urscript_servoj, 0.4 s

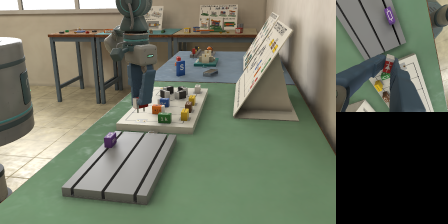R joints 31 44 115 0 21 -48, 444 -249 102, -1 0 -100, -29 96 0, 17. Torso joints 280. Base. Camera 221 -1076 356, 33 89 -32, 94 -35 -2
servoj([0.5413, 0.7717, 2.0058, -0.0062, 0.3691, -0.8292])
rq_move(208)
set_torso([0.280])
set_base([0.000, 0.000, 0.0000])

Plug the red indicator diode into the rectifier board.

servoj([0.4759, 0.7664, 2.0261, 0.0280, 0.3513, -0.2357])
rq_move(255)
